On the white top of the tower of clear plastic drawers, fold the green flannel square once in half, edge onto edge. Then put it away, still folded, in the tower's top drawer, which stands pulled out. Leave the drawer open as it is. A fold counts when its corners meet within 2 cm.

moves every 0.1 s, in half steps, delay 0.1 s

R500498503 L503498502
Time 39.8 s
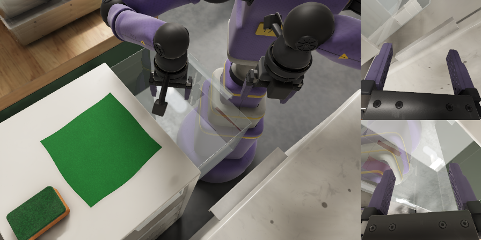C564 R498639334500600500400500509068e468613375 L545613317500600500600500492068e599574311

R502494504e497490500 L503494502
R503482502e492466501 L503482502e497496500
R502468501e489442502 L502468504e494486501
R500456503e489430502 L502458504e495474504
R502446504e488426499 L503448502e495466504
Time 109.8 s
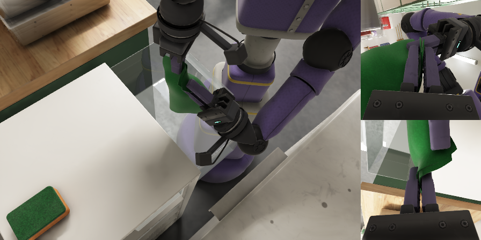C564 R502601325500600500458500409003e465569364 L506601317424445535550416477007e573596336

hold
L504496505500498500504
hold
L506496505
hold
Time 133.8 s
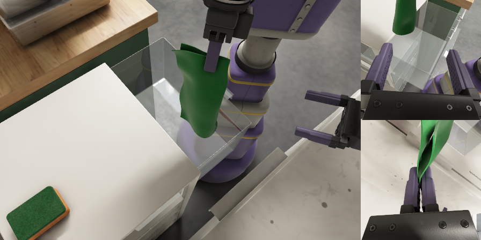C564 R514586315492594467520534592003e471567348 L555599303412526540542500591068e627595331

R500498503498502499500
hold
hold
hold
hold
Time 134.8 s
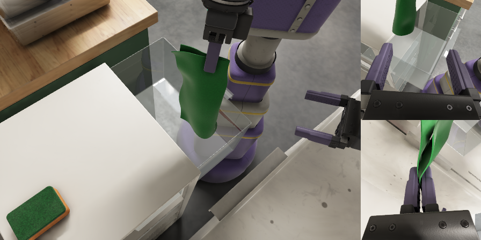C564 R514587315494594468516533593003e471567349 L555599303412526540542500591068e627595331

R510530503517460498500e493494512
R515544504521448499500e499508504
R518558503524440501500
R519568502524440505500
R518574499520442507500
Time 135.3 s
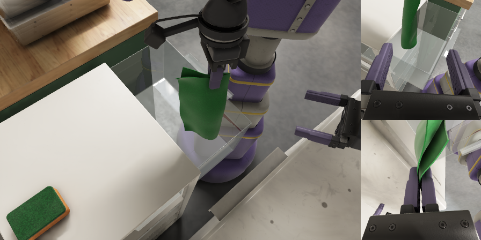C564 R518602315504599488468512594003e471570349 L555599303412526540542500591068e627595331

R517580498517448508500
R514584495512458507500
R509586494506470505500
R509586494502480504500
R509584492500488503500
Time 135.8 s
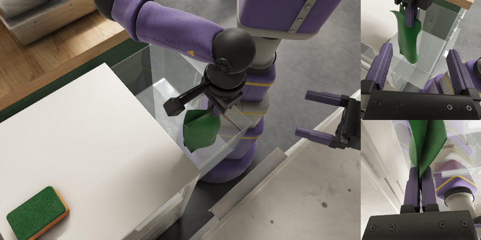C564 R521626312500600500437500578003e477581347 L555599303412526540542500591068e627595331

R506582492
R505576494
R504566495
R502556497
R501546498
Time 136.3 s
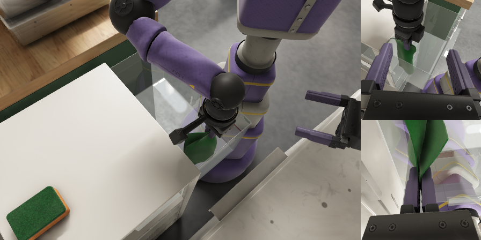C564 R522647310500600501435499576003e481589347 L555599303412526540542500591068e627595331

R500532500
R500520500
R500510503
hold
hold
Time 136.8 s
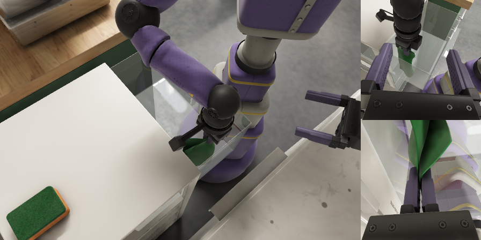C564 R522652310500600500435500576003e483591348 L555599303412526540542500591068e627595331

hold
hold
hold
R502496501
hold
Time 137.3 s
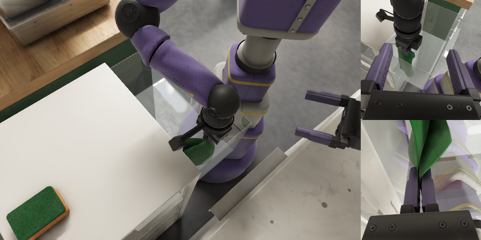C564 R522652310500600500436500576003e483591348 L555599303412526540542500591068e627595331

hold
hold
hold
hold
hold
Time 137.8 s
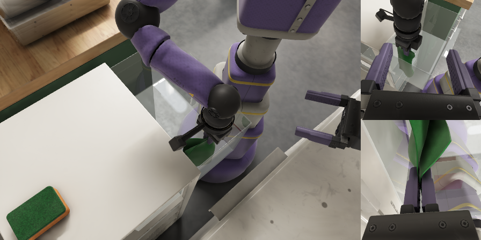C564 R522652310500600500436500576003e483591348 L555599303412526540542500591068e627595331

hold
hold
R500506503
R498512506
R494514511
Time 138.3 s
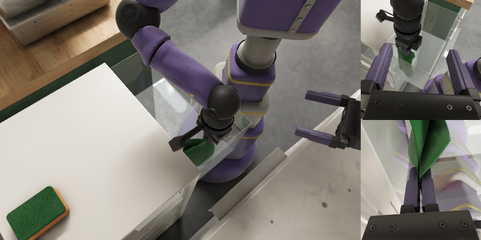C564 R522653310500600500436500576003e483592348 L555599303412526540542500591068e627595331

R492514514
R488510519
R483506522
R481504525
R477504530
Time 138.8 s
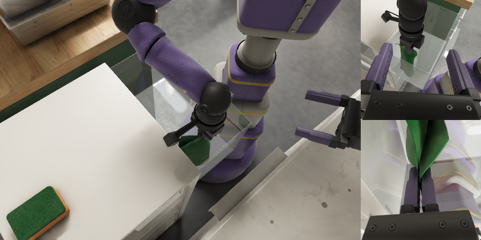C564 R518656315500600500436500576003e479591352 L555599303412526540542500591068e627595331

R475502533
R472500537
R468502539500498500500
R467504543
R467506543500498500500
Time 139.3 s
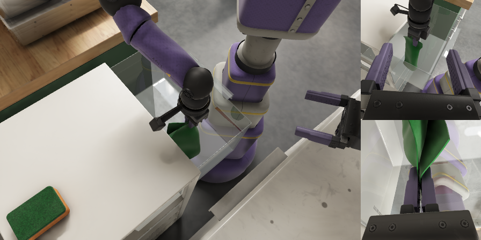C564 R510657325500600499435500576003e472587361 L555599303412526540542500591068e627595331

R466510542
R468512539502498501500
R472512537502496501500
R478512529
R487508520500498500500
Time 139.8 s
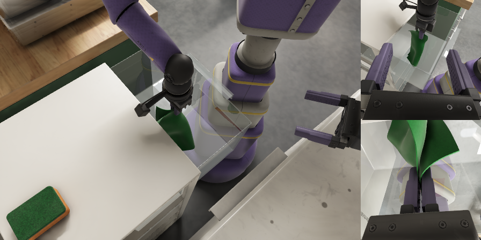C564 R501661335500600500433500574003e468583369 L555599303412526540542500591068e627595331

R494502511
R499500504
hold
hold
hold
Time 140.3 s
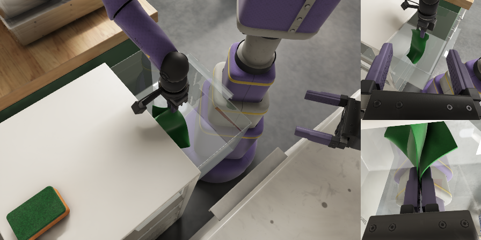C564 R500661336500600500433500574003e468583369 L555599303412526540542500591068e627595331

hold
hold
hold
hold
hold
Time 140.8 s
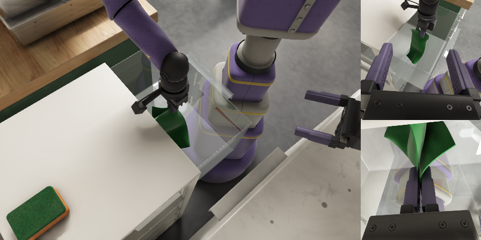C564 R500661336500600500433500574003e468583369 L555599303412526540542500591068e627595331

hold
R494506511
R487516520
R479526527
R473534532503500502500
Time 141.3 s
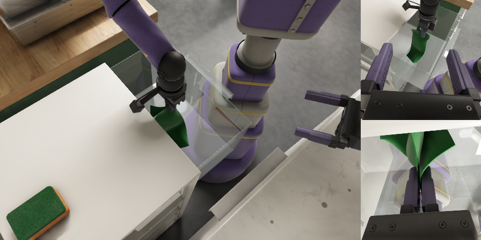C564 R497665339500600500433500574003e467582371 L555599303412526540542500591068e627595331

R471538535504500505500
R471540535502500504500
R469542537503500502500
R469544537505500504500
R472542534504500505500
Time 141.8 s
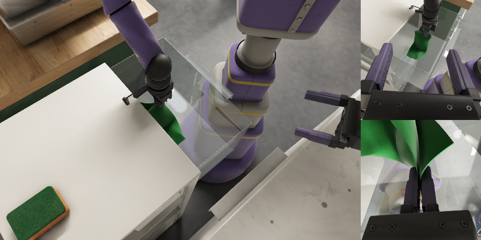C564 R488677349497600504433495574003e468585374 L555599303412526540542500591068e627595331

R475540533502500504500
R479532527502498504500
R485522519502498504500
R492510511503500502500
hold
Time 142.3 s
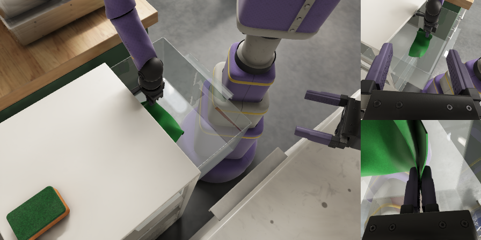C564 R482686355494600506433491574003e470589374 L555599303412526540542500591068e627595331

hold
hold
hold
R497506508502498501500
R492516514504494505500e508510489
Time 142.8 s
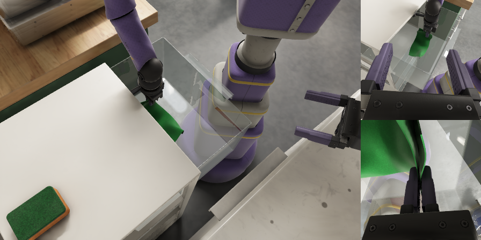C564 R482686355494600507432491573003e471590374 L555599303412526540542500591068e627595331

R489520517507490508500
R488522516508488509500
R487522517507488508500
R489520517505488506500
R492516514505490506500
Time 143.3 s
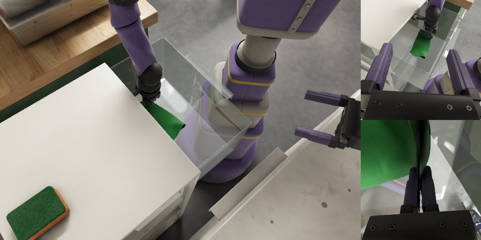C564 R478693359486598512426482565003e474594372 L555599303412526540542500591068e627595331

R494512511504494505500
hold
hold
R502498501
hold
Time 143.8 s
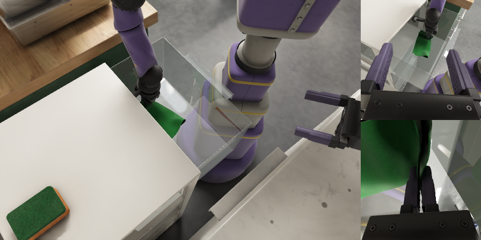C564 R477694360484598513425479563003e475596372 L555599303412526540542500591068e627595331

hold
hold
R502498501500506500500
R500498500500512500500
R501498498500512500500
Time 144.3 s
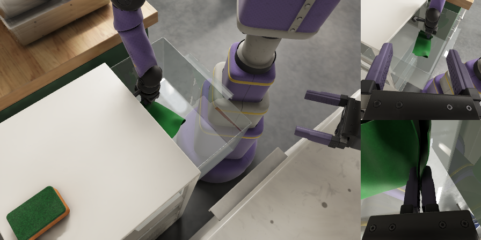C564 R477694360485598514428480566003e475596372 L555599303412526540542500591068e627595331

R501498498500512500500
R501498498500512500500
R501498498500510500500
hold
hold
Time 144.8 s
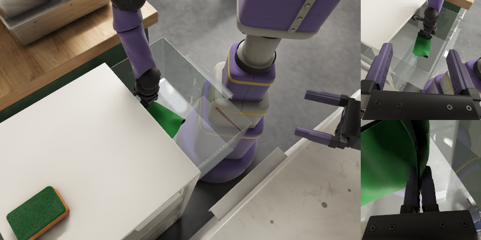C564 R477694359487598515434480572003e475596372 L555599303412526540542500591068e627595331

hold
hold
hold
R502500501500500503511
hold
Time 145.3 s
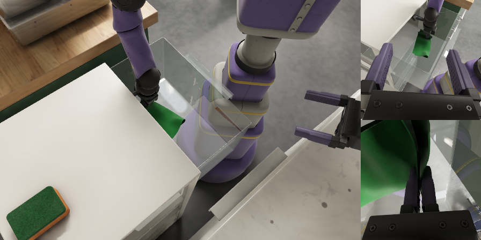C564 R477695359486598515434479572003e476596371 L555599303412526540542500591068e627595331

R503498502
hold
hold
hold
R500494503500500500507
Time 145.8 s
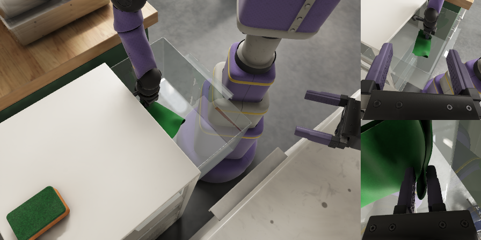C564 R477695359486598515434479572014e476596371 L555599303412526540542500591068e627595331

R498490506502500501500
R497484508505500504504
R496476509507500508500
R493470510508500509500
R494466511508500506500
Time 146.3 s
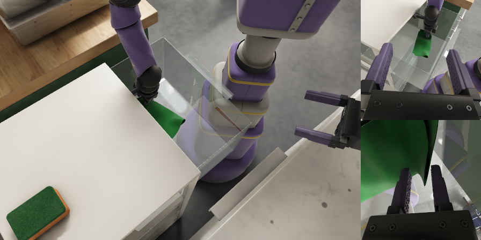C564 R475689361481596520435472571025e473593372 L555599303412526540542500591068e627595331

R498460509
R503454500498500499500
R510454490492500494500
R518460483487500487500
R517472485488500489500
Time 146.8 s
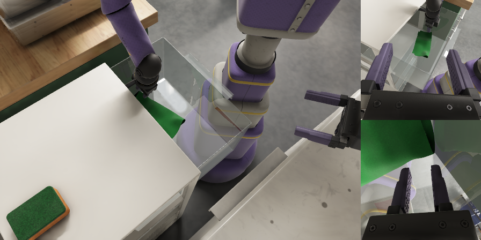C564 R477678360485597516434478572025e467583375 L555599303412526540542500591068e627595331

hold
R504496498
hold
R502498501
R501506496496500499487
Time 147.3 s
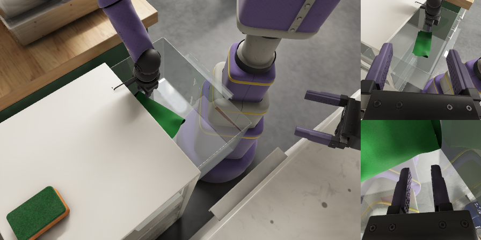C564 R478676358487598514434481572025e467582375 L555599303412526540542500591068e627595331

R501520483488500499500
R496534472482500501475
R491546468478500506500
R491554473480500507500
R495554481485500506500
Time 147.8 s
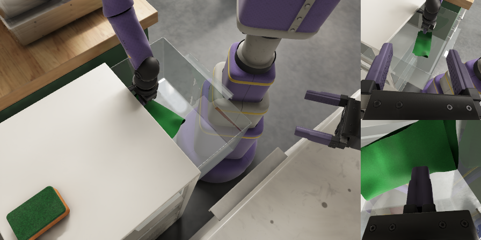C564 R476687351485599499434491575000e471590374 L555599303412526540542500591068e627595331

R496548489492500504500
R497540498496498502500
R499528502
R500518503
R502510501
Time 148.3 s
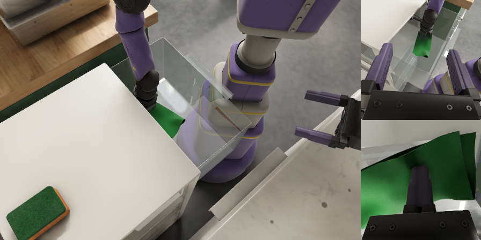C564 R475698350483598495434492574000e478599372 L555599303412526540542500591068e627595331

R502504501
hold
hold
R500502503
R498500503
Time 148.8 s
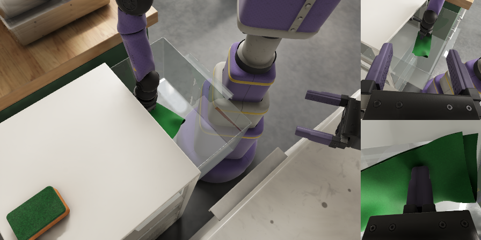C564 R475698350483598495433493574000e478599372 L555599303412526540542500591068e627595331

R495500506499502502500
R493500510
R492500511500500503500
R490500510
R491500508500500503500e500500493
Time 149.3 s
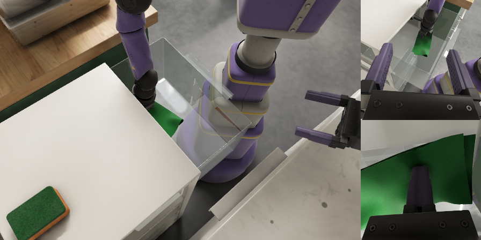C564 R473698351482598495434492575000e478599373 L555599303412526540542500591068e627595331

R495500506500500503500e500500493
R498502506
hold
hold
R500494503
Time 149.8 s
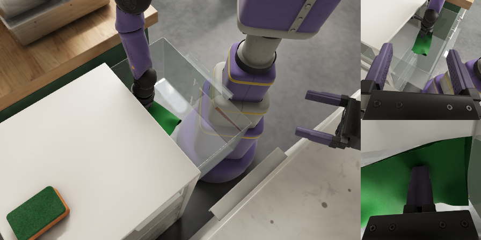C564 R472698352481598494434492575000e477599373 L555599303412526540542500591068e627595331

R503482502502500501500
R517464498502494497500
R530450493505484494500
R545452487508464489500
R558460484509444484500
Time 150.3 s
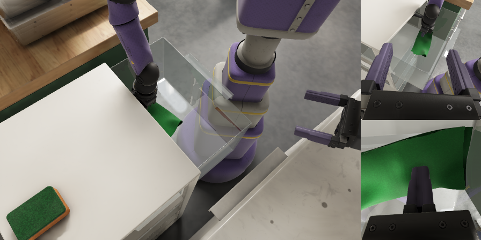C564 R478688350487599496424492564000e472591373 L555599303412526540542500591068e627595331

R553476487508440486500
R542490492507446490500
R538494494504450491500
R535496497503450492500
R534500498504448495500
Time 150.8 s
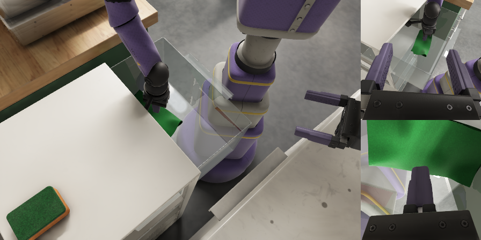C564 R490685347498600498401498517000e471590369 L555599303412526540542500591068e627595331

R534502498502448497500e509506474
R534502498501450498500
R534504498503448500500
R539512502501440498500
R540518503500436500500
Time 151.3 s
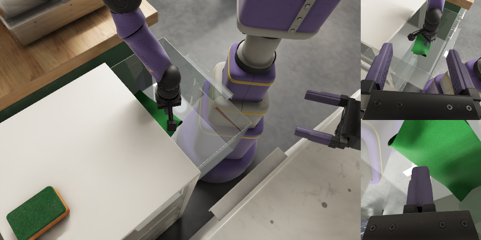C564 R499687346500600500407500464000e475592364 L555599303412526540542500591068e627595331

R530518503499450502500
R519514502500470500500
R509506504500488500500
R503500502
R502498501500500500500
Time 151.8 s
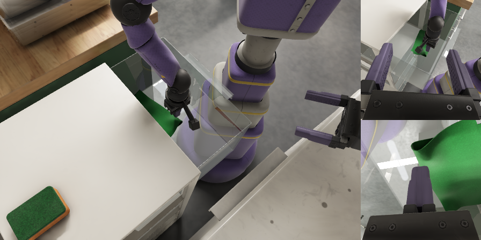C564 R503691346500600500419500441000e478596361 L555599303412526540542500591068e627595331

hold
hold
R502510501
R504520501
R506522499
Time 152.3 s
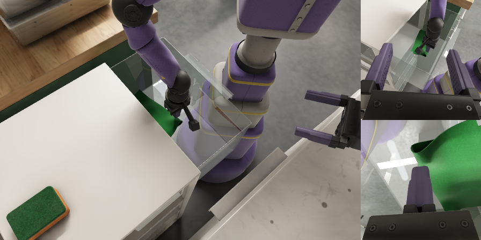C564 R504693346500600500419500441000e480597361 L555599303412526540542500591068e627595331

R503520500
R500514500
R498508499
R497502498
R495500496
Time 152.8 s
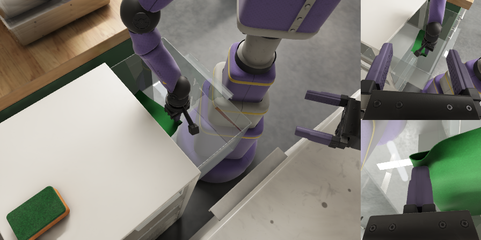C564 R503697345500600500419500441000e482600360 L555599303412526540542500591068e627595331

R493500492
R492498491
R493498492
R495498496
R498498499
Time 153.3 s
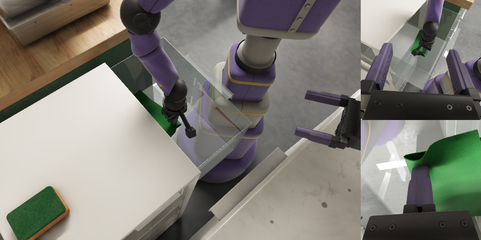C564 R501697343500600500419500441000e482599359 L555599303412526540542500591068e627595331

hold
hold
R502490501498496503500
R503482502495492506500
R511480506493488510500
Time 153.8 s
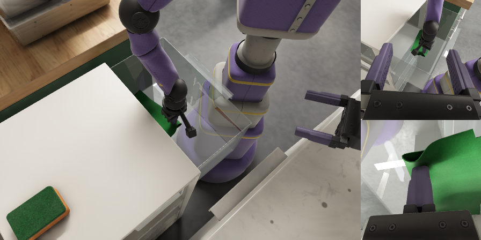C564 R501695343498600498421497438000e481598359 L555599303412526540542500591068e627595331

R520484507492484511500
R524494508491482508500
R524502508494482505500
R517510508498490503500
R505514504
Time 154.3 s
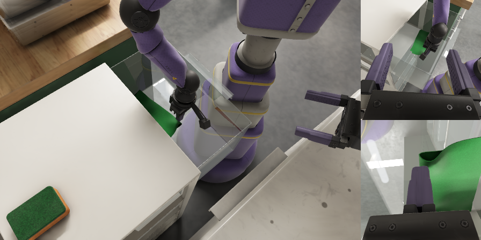C564 R506694344492599491431488429000e483600361 L555599303412526540542500591068e627595331

R498514499e511506488
R495512496
R495510494
R495508494
R497504498
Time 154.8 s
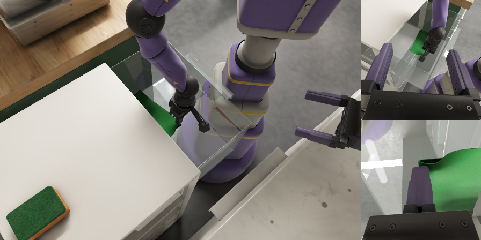C564 R505698343492599492431488429000e485602359 L555599303412526540542500591068e627595331

R499502502
R499500502
hold
hold
R502500501
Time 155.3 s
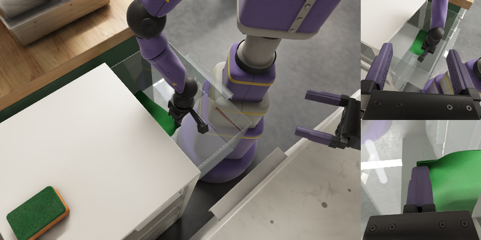C564 R505698343492599492431488429000e485602359 L555599303412526540542500591068e627595331

hold
hold
hold
hold
R500494503
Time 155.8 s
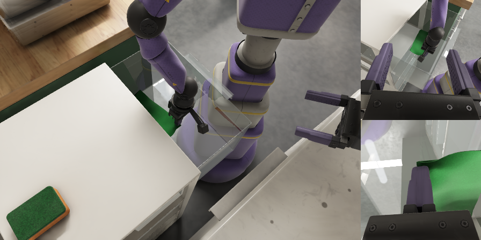C564 R505698343492599492431488429000e485602359 L555599303412526540542500591068e627595331

R500486503
R498470503
R495454504502504497500
R491440506504506495500
R486430509506508495500
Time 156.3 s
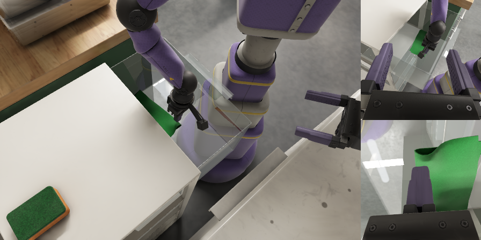C564 R504688343493600493429490430000e478595360 L555599303412526540542500591068e627595331

R484436508508510493500
R485450506505508494500
R492472504504506495500
R500490503
R502498504500500500500
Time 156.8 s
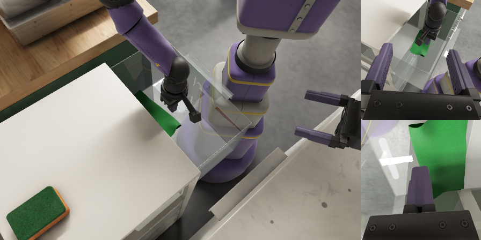C564 R500677344497600498425497434000e471587363 L555599303412526540542500591068e627595331

hold
hold
R499472502501502498512
R496442499502504497528
R494420495502502497500
